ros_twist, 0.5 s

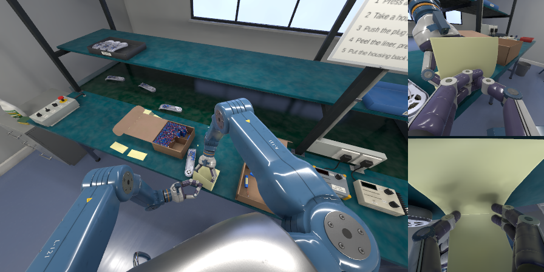R 444 -171 770, -48 39 -78, -72 -68 10, 55, tips 0 -36 146, 12 35 147, -12 36 146. L 417 -133 802, -4 -98 -18, -100 5 -1, 0, tips 0 5 141, 12 4 144, -12 3 144. Camera 149 -32 1551, 58 -27 -77, -41 -91 1

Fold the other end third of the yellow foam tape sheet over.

right_twist: {linear: {x: 0.000, y: 0.000, z: 0.000}, angular: {x: 0.00, y: 0.00, z: 0.00}}
right_gripper: {position: 0.055}
right_thumb: {thumb_x: 0.000, thumb_y: 0.000, thumb_z: 0.000}
right_index: {index_x: 0.000, index_y: 0.000, index_z: 0.000}
right_middle: {middle_x: 0.000, middle_y: 0.000, middle_z: 0.000}
left_twist: {linear: {x: 0.053, y: -0.062, z: 0.008}, angular: {x: 0.00, y: 0.00, z: 0.00}}
left_gripper: {position: 0.000}
left_thumb: {thumb_x: 0.000, thumb_y: 0.000, thumb_z: 0.000}
left_index: {index_x: 0.000, index_y: 0.002, index_z: 0.000}
left_middle: {middle_x: 0.000, middle_y: 0.002, middle_z: -0.001}
